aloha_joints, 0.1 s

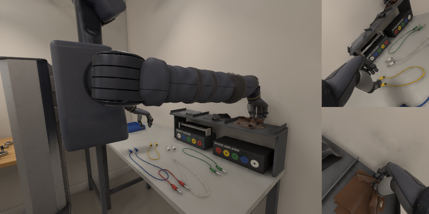R joints 84 8 -73 32 61 -58 19, 795 -126 231, 0 0 -100, 99 10 0, 0, tips 16 43 122, 21 58 125, 4 58 125, -12 53 122, -28 54 109. L joints 22 102 -56 140 16 -30 75, 383 322 163, 17 -4 -98, -96 23 -17, 26, tips 15 -26 124, 21 -68 125, 4 -67 125, -13 -68 122, -28 -70 110. Torso joints 782. Base. Camera -24 -542 432, 51 85 -15, 86 -52 -2
[0.383, 1.788, -0.980, 2.448, 0.271, -0.519, 1.318, 0.27, 0.015, -0.026, 0.124, 0.021, -0.068, 0.125, 0.004, -0.067, 0.125, -0.013, -0.068, 0.122, -0.028, -0.070, 0.110, 1.466, 0.137, -1.274, 0.550, 1.072, -1.011, 0.339, 0.00, 0.016, 0.043, 0.122, 0.021, 0.058, 0.125, 0.004, 0.058, 0.125, -0.012, 0.053, 0.122, -0.028, 0.054, 0.109, 0.782, 0.000, 0.000, 0.000]

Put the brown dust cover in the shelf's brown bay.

[0.383, 1.788, -0.979, 2.448, 0.271, -0.519, 1.317, 0.27, 0.015, -0.026, 0.124, 0.021, -0.068, 0.125, 0.004, -0.068, 0.125, -0.013, -0.068, 0.122, -0.028, -0.070, 0.110, 1.466, 0.138, -1.274, 0.551, 1.072, -1.011, 0.339, 0.00, 0.016, 0.048, 0.120, 0.021, 0.052, 0.123, 0.004, 0.056, 0.124, -0.013, 0.056, 0.122, -0.028, 0.058, 0.110, 0.782, 0.000, 0.000, 0.000]
